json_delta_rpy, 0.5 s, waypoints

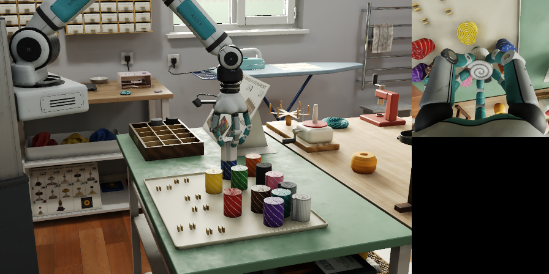R 521 -315 960, 0 0 -100, 100 0 0, 45, tips 0 -31 147, 29 -9 147, 18 24 147, -18 25 147, -30 -9 147. Base. Camera -382 -1441 1396, 56 78 -28, 81 -59 -1

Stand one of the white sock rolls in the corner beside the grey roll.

{"arm": {"position": {"x": 11.5, "y": 125.7, "z": 0.9}, "rotation": {"roll": 0.3, "pitch": 0.3, "yaw": 10.0}, "grip": 0.19, "thumb": {"thumb_x": 0.0, "thumb_y": 11.4, "thumb_z": -4.7}, "index": {"index_x": -14.9, "index_y": 4.9, "index_z": -6.8}, "middle": {"middle_x": -9.8, "middle_y": -12.7, "middle_z": -6.6}, "ring": {"ring_x": 10.0, "ring_y": -14.1, "ring_z": -7.4}, "little": {"little_x": 18.0, "little_y": 4.0, "little_z": -8.0}}, "base": {"forward": -0.1, "left": 0.1, "turn_left": 0.0}}
